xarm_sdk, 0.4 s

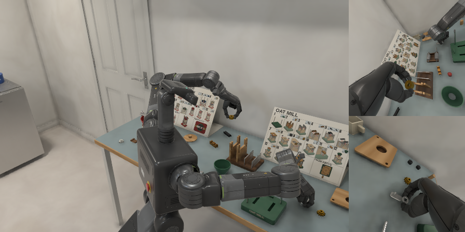R 582 -189 18, 0 0 -100, 26 -97 0, 15, tips 15 33 124, 24 63 125, 6 63 125, -10 40 62, -21 40 56. L 442 217 305, 0 0 -100, -90 43 0, 20, tips 15 -28 125, 24 -62 126, 6 -63 125, -10 -43 56, -22 -42 51. Base. Camera -252 -918 991, 28 84 -46, 94 -35 -6
right.set_servo_cartesian([582.0, -188.8, 18.2, 179.9, 0.0, 14.9])
right.set_gripper_position(133)
right.move_thumb(15.5, 32.9, 123.6)
right.move_index(23.5, 63.3, 125.1)
right.move_middle(6.1, 62.7, 125.0)
right.move_ring(-10.0, 40.2, 62.0)
right.move_little(-20.8, 39.9, 55.6)
left.set_servo_cartesian([442.1, 216.8, 305.0, -179.8, -0.1, -115.2])
left.set_gripper_position(176)
left.move_thumb(14.5, -27.7, 124.6)
left.move_index(23.9, -62.2, 125.7)
left.move_middle(6.2, -62.8, 125.4)
left.move_ring(-9.8, -43.4, 55.5)
left.move_little(-21.8, -41.8, 51.0)
base.move(0.0, 0.0, 0.0)

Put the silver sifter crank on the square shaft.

right.set_servo_cartesian([581.8, -188.8, 20.2, 179.9, 0.0, 14.9])
right.set_gripper_position(2)
right.move_thumb(15.5, 42.9, 120.6)
right.move_index(22.6, 56.4, 123.3)
right.move_middle(6.1, 57.6, 122.9)
right.move_ring(-10.1, 40.9, 57.6)
right.move_little(-21.2, 40.7, 52.4)
left.set_servo_cartesian([442.0, 217.0, 305.2, -179.8, -0.1, -115.2])
left.set_gripper_position(45)
left.move_thumb(18.3, -40.7, 121.5)
left.move_index(21.9, -53.2, 122.7)
left.move_middle(6.0, -58.4, 123.3)
left.move_ring(-9.9, -43.6, 55.3)
left.move_little(-21.5, -41.7, 51.0)
base.move(-0.1, 0.1, 0.0)
